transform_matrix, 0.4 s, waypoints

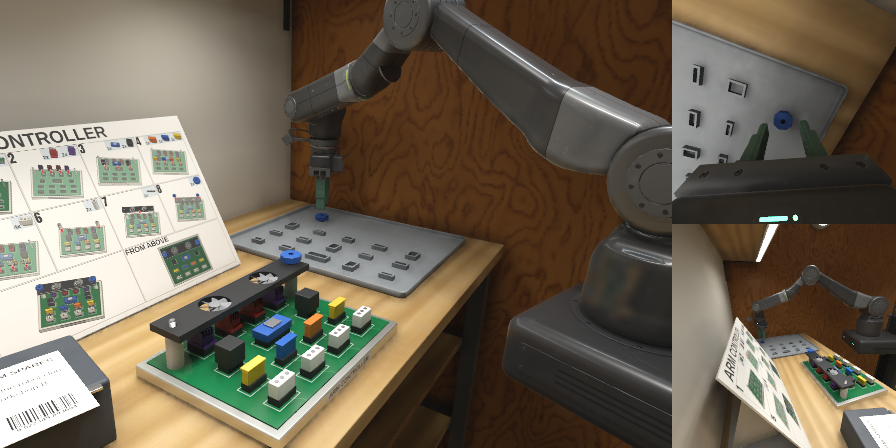R 781 -56 53, 1 0 -100, 69 -73 0, 44. Base. Camera -105 638 375, 73 -61 -32, -63 -78 4
matrix: 0.726 0.687 0.005 0.781 0.687 -0.726 0.000 -0.056 0.004 0.004 -1.000 0.053; gripper: 0.044
base: 0.000 0.000 0.000

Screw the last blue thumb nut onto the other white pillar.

matrix: 0.339 0.941 0.002 0.780 0.941 -0.339 0.002 -0.056 0.002 0.001 -1.000 0.045
